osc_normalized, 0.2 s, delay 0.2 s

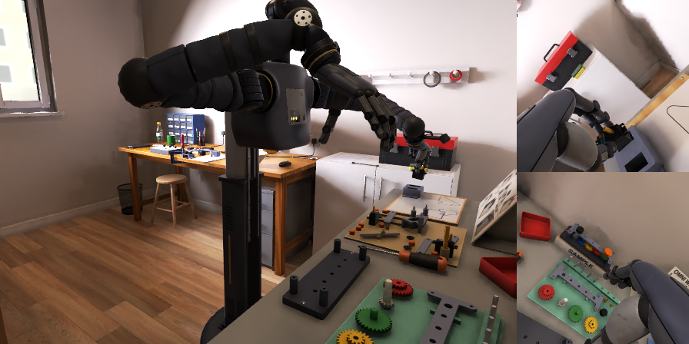R 448 -376 315, 0 0 -100, 100 0 0, 96, tips 15 -12 123, 21 106 124, 4 106 125, -13 107 122, -28 104 102. L 437 423 118, -9 20 -97, -15 -97 -19, 13, tips 16 -31 124, 24 -60 125, 7 -59 125, -10 -42 56, -22 -41 51. Base. Camera 643 -944 388, -57 79 -22, 81 58 0

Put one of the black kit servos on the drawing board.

[0.000, 0.000, 0.000, 0.000, 0.000, 0.000, -1.00, 0.000, 0.000, 0.000, 0.000, 0.000, 0.000, 0.000, 0.000, 0.000, 0.000, 0.000, 0.000, 0.000, 0.000, 0.000, -0.010, 0.022, -0.067, 0.008, -0.002, 0.016, 1.00, 0.000, 0.000, 0.000, 0.000, 0.000, 0.000, 0.000, 0.000, 0.000, 0.000, 0.000, 0.000, 0.000, 0.000, 0.000, 0.000, 0.000, 0.000]
